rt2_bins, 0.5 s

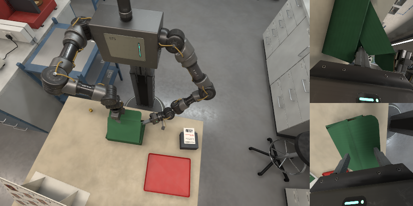R 413 -15 1071, -2 0 -100, -100 -3 2, 72. L 402 119 955, 49 -86 -15, 8 -12 99, 0. Base. Camera 755 279 2036, -44 -8 -89, -19 98 0

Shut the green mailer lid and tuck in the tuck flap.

0 132 128 107 128 125 128 88 128 128 128 128 128 128 255 128 128 128
